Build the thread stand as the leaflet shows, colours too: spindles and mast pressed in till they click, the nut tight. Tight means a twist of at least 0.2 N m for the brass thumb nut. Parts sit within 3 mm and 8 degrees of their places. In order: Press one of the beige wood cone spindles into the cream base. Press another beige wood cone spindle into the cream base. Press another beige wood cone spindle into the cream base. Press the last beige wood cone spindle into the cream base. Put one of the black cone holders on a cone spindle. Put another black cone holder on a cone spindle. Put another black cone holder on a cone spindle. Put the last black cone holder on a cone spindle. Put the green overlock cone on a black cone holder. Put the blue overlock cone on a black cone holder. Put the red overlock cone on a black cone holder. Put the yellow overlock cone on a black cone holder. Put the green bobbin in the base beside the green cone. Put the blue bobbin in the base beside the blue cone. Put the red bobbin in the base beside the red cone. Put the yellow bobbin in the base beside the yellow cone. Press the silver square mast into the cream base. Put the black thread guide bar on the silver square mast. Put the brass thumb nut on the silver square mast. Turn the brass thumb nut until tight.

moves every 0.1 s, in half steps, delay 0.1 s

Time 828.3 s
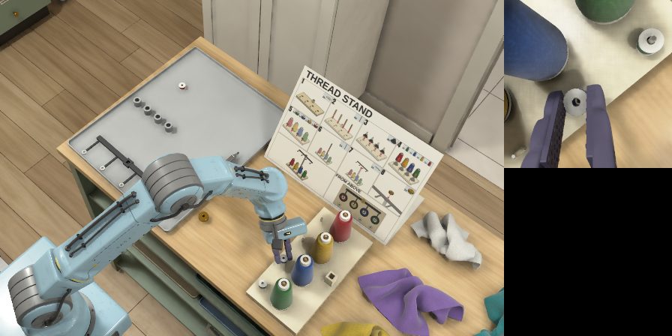C558 R528855405520578441405500468019e469757403

R500508500
R500506500
hold
hold
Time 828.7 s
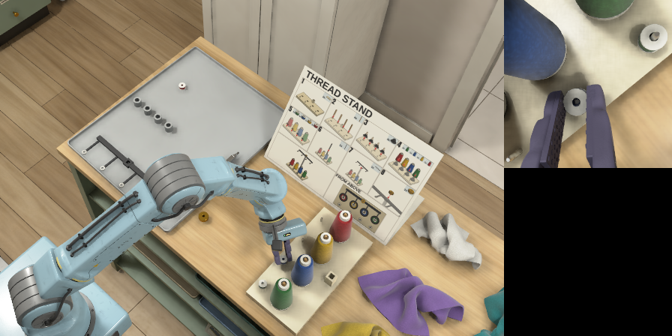C558 R528857406520578441405500468019e470759404

hold
R500510500
R500518500
R500518500
R500512500
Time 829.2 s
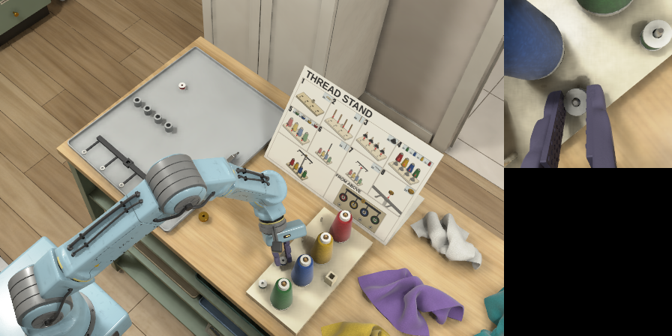C558 R528859406520578441405500468019e471760404

hold
hold
R500502500500500500517
hold
hold
